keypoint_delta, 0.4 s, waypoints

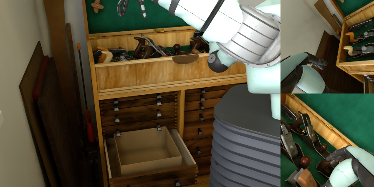R 288 343 1346, -20 98 -6, -27 0 96, 75, tips 13 -4 105, 17 83 105, 3 83 105. L -32 199 1058, 0 100 0, 83 0 -55, 81, tips 13 10 103, 18 -89 104, 3 -90 105. Camera 926, -1 44 90, 100 3 0

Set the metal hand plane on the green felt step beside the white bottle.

done
